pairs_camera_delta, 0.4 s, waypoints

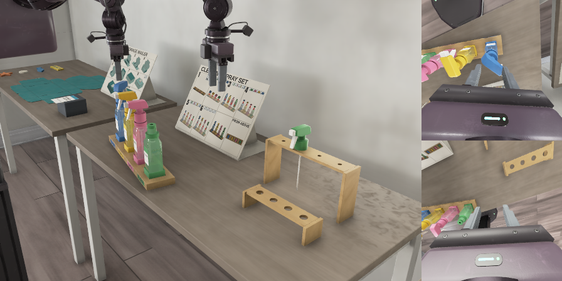R 18 -158 1156, -1 92 40, 40 36 -84, 50. L -351 -248 1569, 0 92 40, -22 -39 89, 48. Base. Camera 679, 0 -92 -40

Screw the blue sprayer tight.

R: position x=+0 y=+0 z=+0 | L: position x=+1 y=+13 z=+5 rotation rx=-0.1 ry=-35.6 rz=-15.8 | base forward=+0 left=+0 turn_left=+0.0
